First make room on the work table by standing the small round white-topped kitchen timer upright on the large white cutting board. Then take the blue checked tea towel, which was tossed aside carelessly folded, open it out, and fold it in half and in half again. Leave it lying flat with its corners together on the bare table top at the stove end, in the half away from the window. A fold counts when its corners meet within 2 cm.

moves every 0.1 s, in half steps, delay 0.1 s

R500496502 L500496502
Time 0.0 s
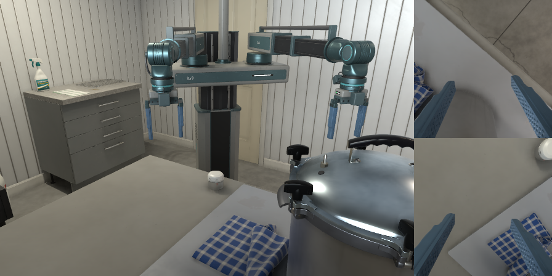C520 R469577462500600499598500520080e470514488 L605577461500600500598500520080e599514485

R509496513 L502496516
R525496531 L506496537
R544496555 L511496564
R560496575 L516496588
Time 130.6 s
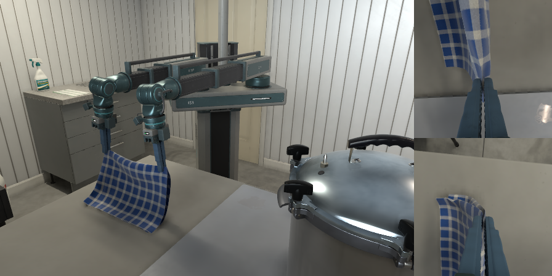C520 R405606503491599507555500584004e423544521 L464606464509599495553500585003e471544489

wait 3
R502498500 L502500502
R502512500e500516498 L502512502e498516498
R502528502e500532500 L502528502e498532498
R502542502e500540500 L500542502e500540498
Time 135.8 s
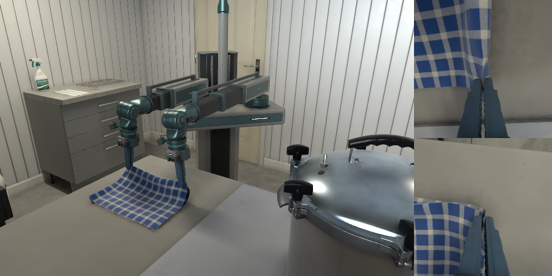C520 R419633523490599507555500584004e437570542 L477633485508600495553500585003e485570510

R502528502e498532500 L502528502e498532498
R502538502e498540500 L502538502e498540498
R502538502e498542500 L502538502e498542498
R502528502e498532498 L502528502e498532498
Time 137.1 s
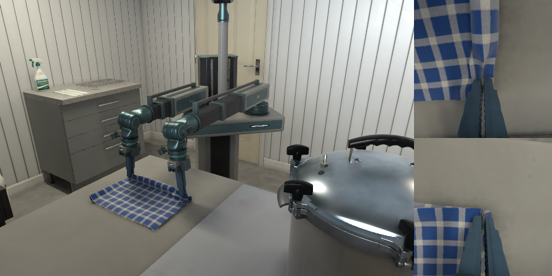C520 R420643525490599507555500584004e438580544 L479643487508600494553500585003e487580512

R524496537 L524496537
R522496535 L523496533500502498500
R517498526 L517498526
R511498513502500498500 L508498515
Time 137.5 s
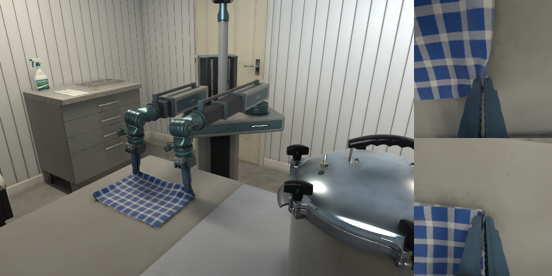C520 R424642532490599506555500584004e443580551 L483643493509599494554500584003e491580519

hold
hold
hold
R503496506498500500512 L505496507500500500514
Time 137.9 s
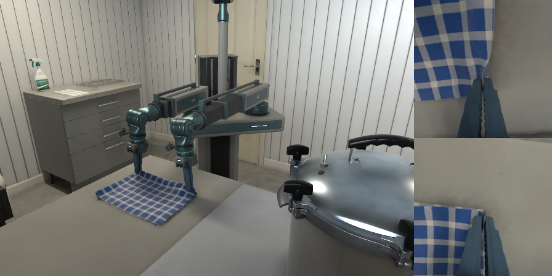C520 R425643533491599508555499584004e442580550 L483643494509599495554500584003e491580519

R507496513498500502528 L509496511500498500529
R510496517 L510496515
R512496517500500500532 L512498517500500502533
R510498515 L510498515
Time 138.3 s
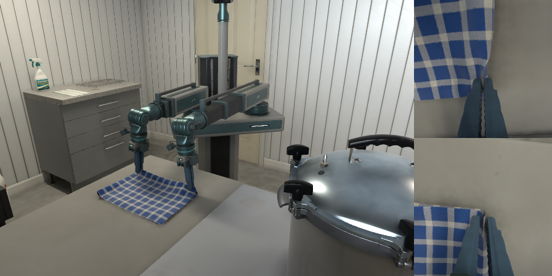C520 R426642535490599507555500584024e444580554 L485643496509599495553500585009e493580522

R509498511 L509498513
R505498507
hold
L502496502
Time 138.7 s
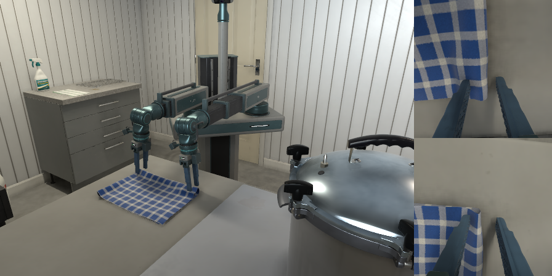C520 R427643537490599507555500584036e445580555 L486643498508600495553500585036e494580523

hold
R500494502
R500486502e502488502 L502486500e500488498
R502470502e502474502 L502470500e500474498
R502456502e502462502 L502456502e498462498
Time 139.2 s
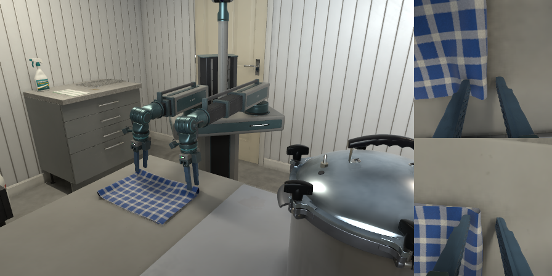C520 R427639537490599507555500584036e445577555 L486639498508600495553500585036e494577523

R502452500e502456500 L502452502e498456498
R502456500e502460502 L500456502e498460498
R502470502e502472502 L500470502e498472498
hold
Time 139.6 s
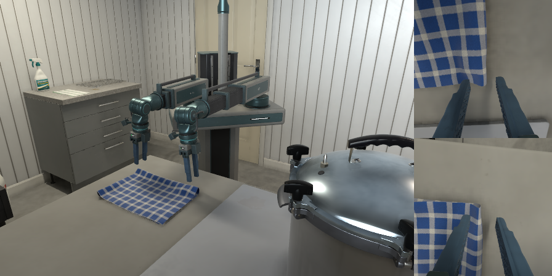C520 R427631537490599507555500584036e445569555 L486631498508600495553500585036e494569523

hold
L504498496498506502503
L509496491496516502504
L514496485494526501500
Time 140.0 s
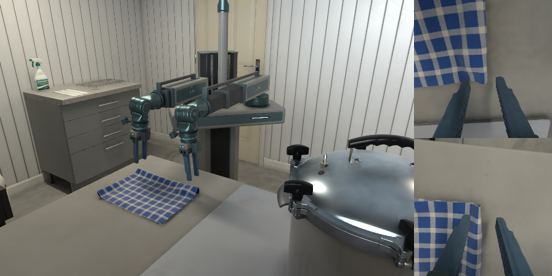C520 R427631537490599507555500584036e445569555 L487631497507599492560502580040e495569524

L514494481490532503503
L516494480489534505500
L516494480489534505500
L517492478489534505500
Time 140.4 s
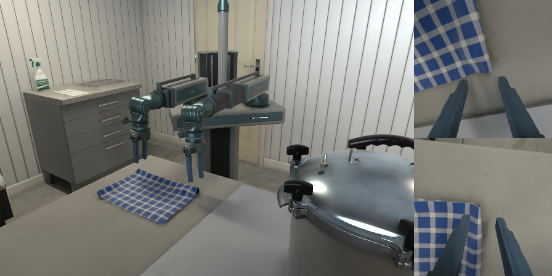C520 R427631537490599507555500584036e445569555 L490631492501599483579510561043e501569525

L514492479487536505504
L514492479488536503500
L514490479490534503500
L514490479489534505500
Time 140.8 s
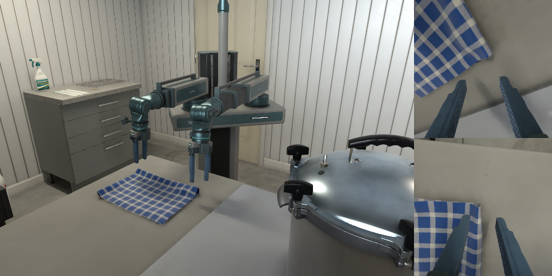C520 R427631537490599507555500584036e445569555 L493630487493597477591516539047e508569525

L516490482489534505505
L514490483490534503500
L514488481488536503500
L514488479487536505500
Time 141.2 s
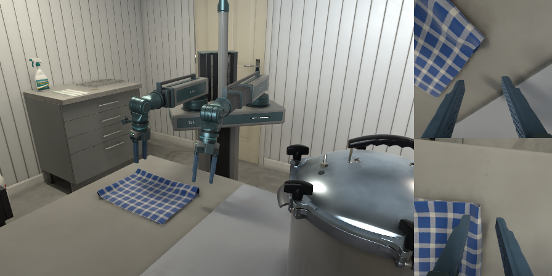C520 R427631537490599507555500584036e445569555 L496628482482594471597521508052e516569524

L514488481489534505505
L514488481490534503500
L514488481490536503500
L514488483489536505500
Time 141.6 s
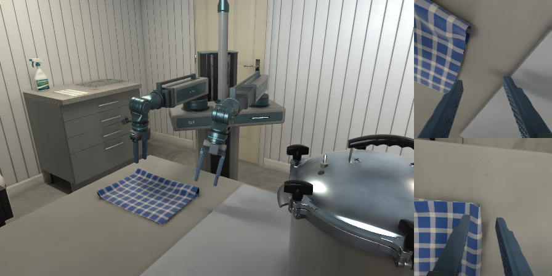C520 R427631537490599507555500584036e445569555 L499626478473592470596523484057e524569521

L514488483489534505504
L514488483490534503500
L516488482488536503500
L514486483489536505500
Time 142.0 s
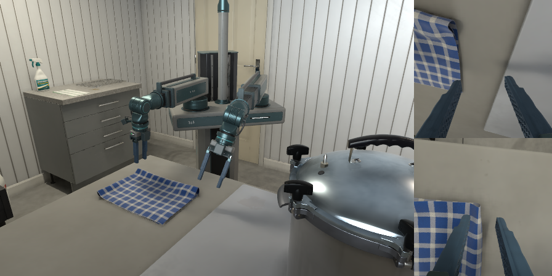C520 R427631537490599507555500584036e445569555 L502624474462588472587524457061e532569516

L514486483489534505505
L514488483490534503500
L514488485490534503500
L514488485490536503500
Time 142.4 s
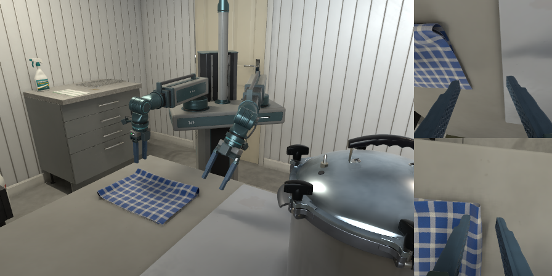C520 R427631537490599507555500584036e445569555 L505622470452585477571522434066e539569509

L516488486490536503504
L516488486489534505500
L516488486489534505503
L514488485488534503500
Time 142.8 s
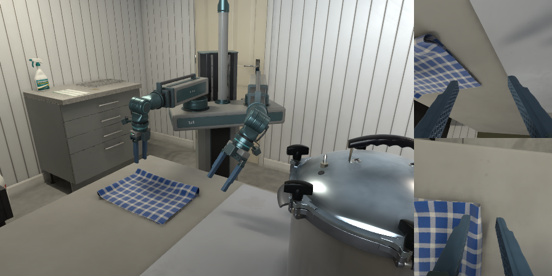C520 R427631537490599507555500584036e445569555 L508620466444582484550518415073e546569501

L516488484488534503500
L516488486490536503500
L516490486490536503504
L516490486490534503500
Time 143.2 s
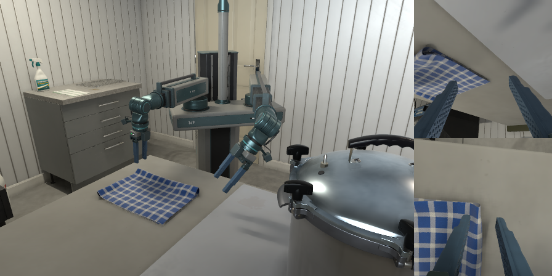C520 R427631537490599507555500584036e445569555 L511619463439579493525510404077e551569492

L515490488490534503503
L515490488489536505500
L517492488490534503500
L513494489492526503500
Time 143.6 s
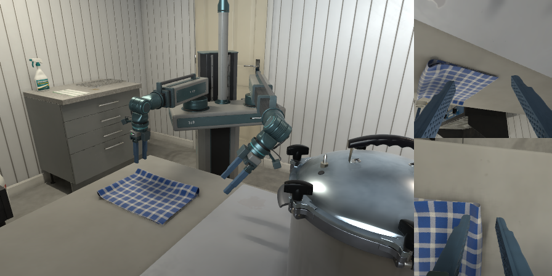C520 R427631537490599507555500584036e445569555 L515617459436577504498503400080e556569482

L509494493496518502500
L506496499498510502500
L502496500
hold
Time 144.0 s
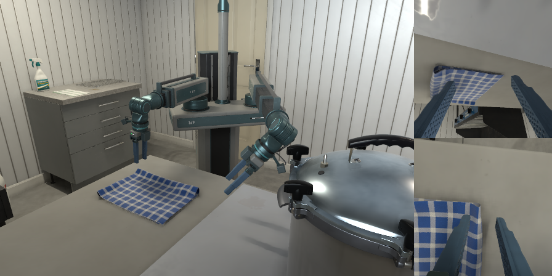C520 R427631537490599507555500584036e445569555 L516617458436576508489500401080e557569479

L500498502500500500500
R500496498500498500504 L500498504500500498496
R504498482498492498500 L497502510498502496500
R508498461499486494509 L490506517497506494492
R511498435501476490500 L483514526495508489500
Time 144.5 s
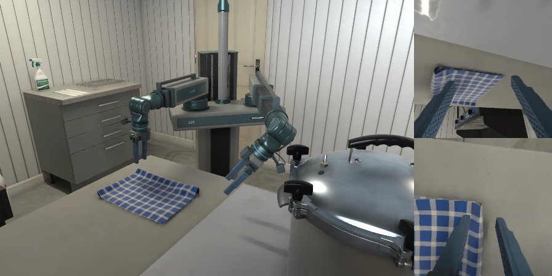C520 R428631534491599506551499586036e445569551 L515618459438578508487500401072e555569480

R513498417501470488513 L476518534494510483495
R514498409502468486500 L476520538494512483500
R516496407500466484505 L476518538494512483496
R516496409500466484500 L476518536494512483500
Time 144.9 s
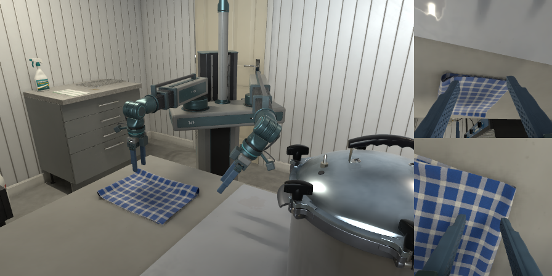C520 R431632515500600507530494595054e441569531 L510622466448585509479498402063e544569487

R516496409500466486504 L476516538494512483496
R516494409500468486500 L478514536494510483500
R516492409502468486504 L476512536492510483496
R516492409502466486500 L474512535492512483500
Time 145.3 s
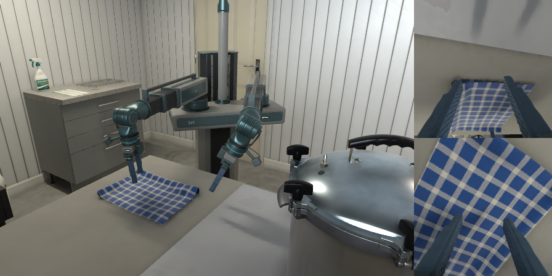C520 R435631491510599509500491600062e437569509 L503627475462592508469496405055e533569494

R516492409500468486505 L476512536494512483495
R516492411500468486500 L478510536494512483500
R516490409500466484504 L478508538494512483496
R516490409500466484500 L478506536494512483500
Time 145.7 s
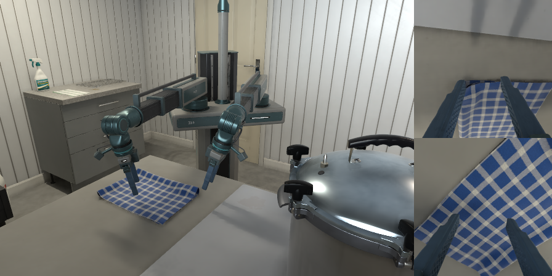C520 R438630473517598513477491597071e434569486 L499629481474596507461496408046e521569503

R516488409500468486505 L476506536494510481496
R516488411502468486500 L476504536494510481500
R514488411502468486504 L476502536494512483496
R514488409500468486500 L476500536494512483500
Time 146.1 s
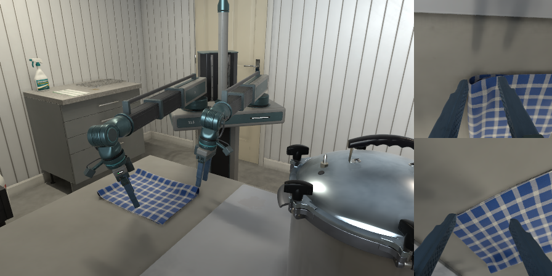C520 R441629453524595519452494588080e432569462 L493631489488599504453497412038e509569511

R515488415500468486500 L478500534494512483500
R511488433501474488500 L483498526495510487500
R509490453501482492500 L488496519497506492500
R507492477 L495496511
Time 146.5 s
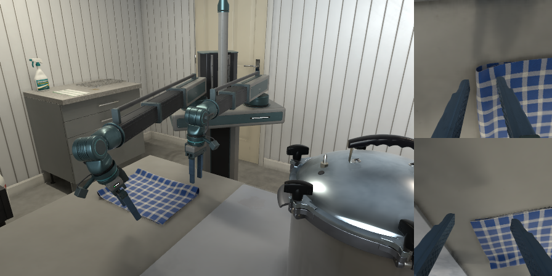C520 R443627435528592526434499575080e432569443 L489632495499600500446500416038e500569518

R503494494500498498500 L499496506
hold
hold
hold
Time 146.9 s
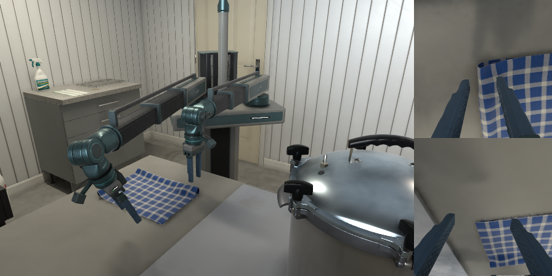C520 R444627433529592527432500574080e432569441 L488632496500600500445500416038e500569519

hold
R502500502 L502502502
R502514502e500518500 L502514502e498518498
R502530502e502534502 L500532502e498534498
R502542502e502542502 L500542500e498542498
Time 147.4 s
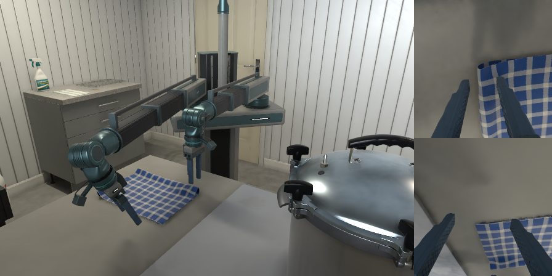C520 R444631433529592527432500574080e432573441 L488636496500600500445500416038e500573519

R502542502e502544502 L502544500e498544498
R502534502e500538500 L502534502e500538500
R500516502e500522500 L502518502e498522500
hold
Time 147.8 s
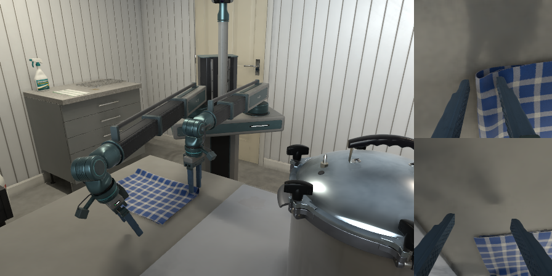C520 R444639433529592527432500574080e432581441 L488644496500600500445500416038e500581519

hold
R502494502
hold
L500496502500500500487
hold
L502496502
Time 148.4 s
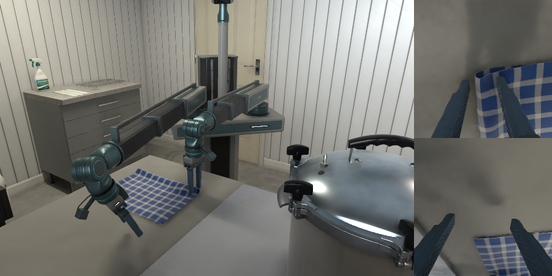C520 R444639433529592527432500574080e432581442 L488644496500600500445500416038e500581518

hold
hold
hold
hold
hold
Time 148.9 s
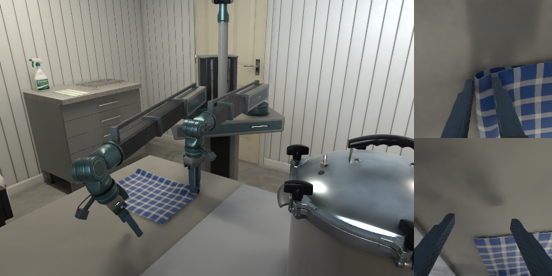C520 R444639433529592527432500574080e432581441 L488644496500600500445500416025e500581518

L502496502500500500488
hold
L502496500
hold
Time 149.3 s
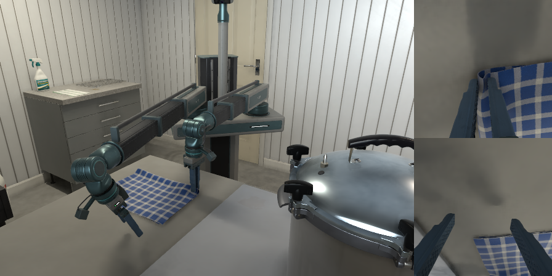C520 R444639433529592527432500574080e432581442 L488644496500600500445500416013e500581518

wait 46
L502496502500500500493
L502496502500500500493
L502496500500500500493
hold
hold
hold
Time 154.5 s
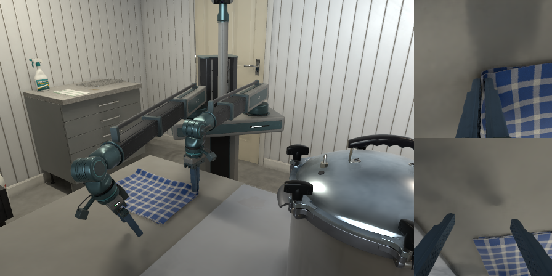C520 R444639433529592527432500574080e432581442 L488644496500600500445500416003e500581518

L502496502498500500495
hold
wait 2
L500496500
L498496498
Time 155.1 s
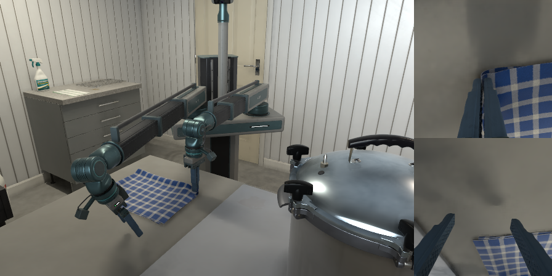C520 R444639433529592527432500574080e432581441 L488644496500600500446500416002e500581518

L496496496502500502500
L496496496
hold
hold
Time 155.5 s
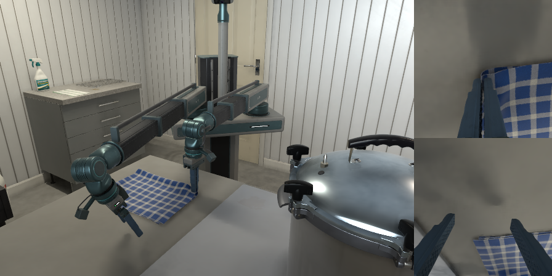C520 R444639433529592527432500574080e432581442 L487644494499600501446500416002e499581517

hold
L498496496498502498500
L495496493
L496496496
hold
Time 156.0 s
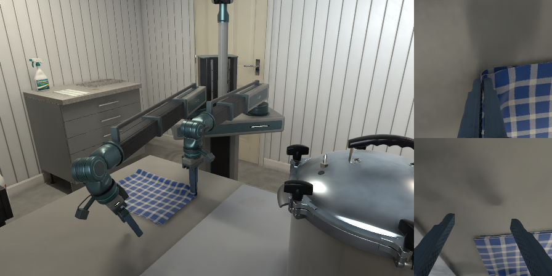C520 R444639433529592527432500574080e432581442 L487644493501600500445500417002e498581516

hold
hold
L504496504500500500514
L505496509500500500522
L507496511
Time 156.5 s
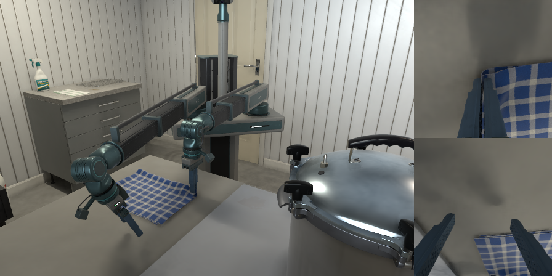C520 R444639433529592527432500574080e432581442 L487644494500600500445500417004e499581517

L508496515500500500532
L510496515
L510496515500498502500
L509496513503498508500
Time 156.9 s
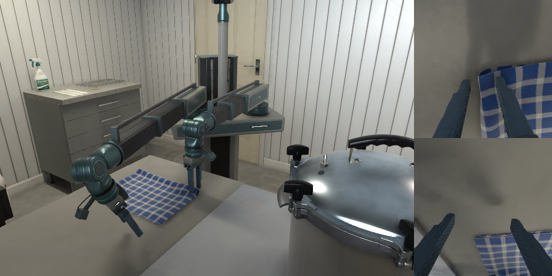C520 R444639433529592527432500574080e432581442 L489644496500600500445500417036e501581519

L507494511510500515500
L507490507516500524500
L506486503519500530500
L504478502521500530500
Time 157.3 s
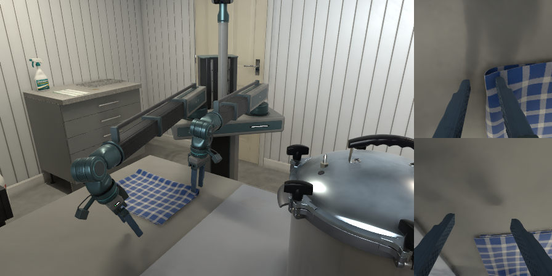C520 R444639433529592527432500574080e432581441 L490642498483598511446500416036e511581515

L504472502521500532503
L504468498519500532500
L505464489519498530514
L502468460516494524500
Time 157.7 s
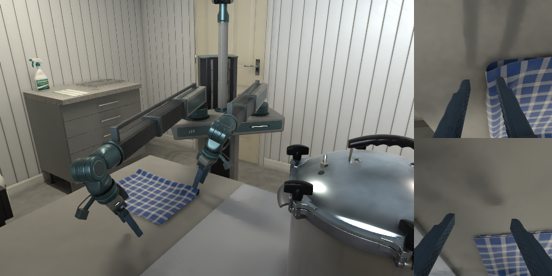C520 R444639433529592527432500574080e432581442 L491636497461588525446500416036e523581506

L500476428508488517524
L498482405505484513500
L499484395505482509510
L500484391505480509500
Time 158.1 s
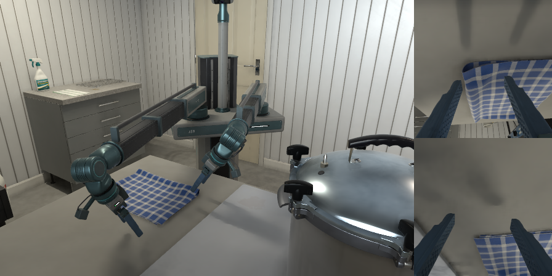C520 R444639433529592527432500574080e432581442 L490633477449582525456500410070e528581486

L500484389503480508510
L500484391503480508500
L500482393503480508500
L499484413501484508500
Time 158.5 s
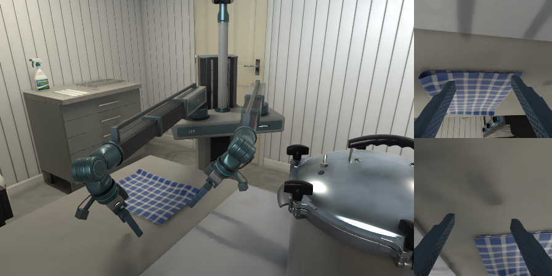C520 R444639433529592527432500574080e432581442 L490630455442579520468500405080e532581465

L499488439499490506500
L501492472500494502500
L501494494
L502494502
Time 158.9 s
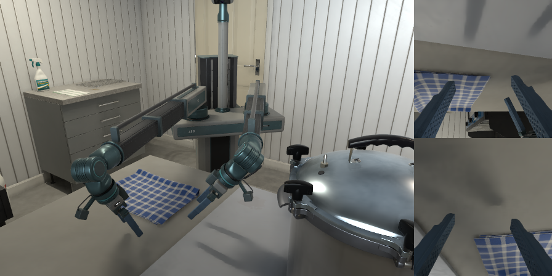C520 R444639433529592527432500574080e432581442 L490629443438577516475500403080e533581459

hold
hold
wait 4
R509494513498496500478
R515494526498492500460
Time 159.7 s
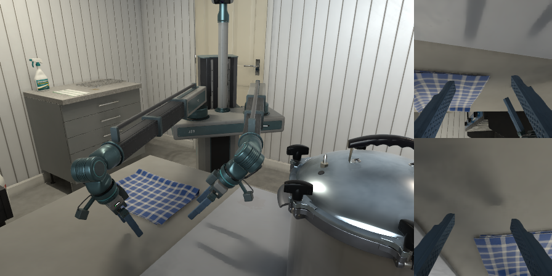C520 R445639435528592527431500572080e432581443 L490629443438577516475500403080e533581459

R520494536500488502460
R525494543500484502460
R527494547500484500500
R527494547500486500460
